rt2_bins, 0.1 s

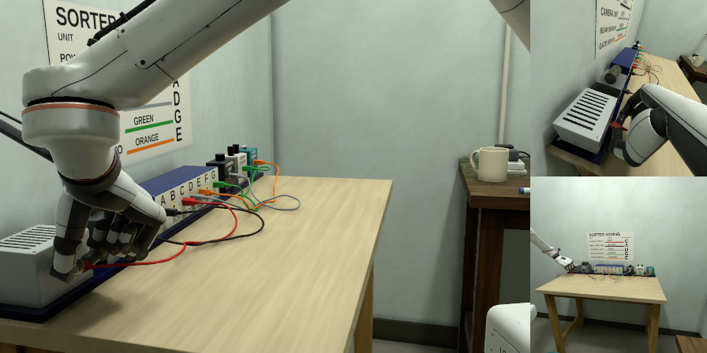R 701 -216 42, 35 -15 -92, -41 -91 -1, 0, tips 25 51 154, 26 80 157, 9 65 88, -14 61 79, -31 59 72. Base. Camera 512 452 303, -9 -97 -20, -99 10 -3

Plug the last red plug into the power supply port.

0 129 128 128 128 128 127 255 128 128 128 128 128 128 128 128 128 128 128 128 128 128 128 128 128 128
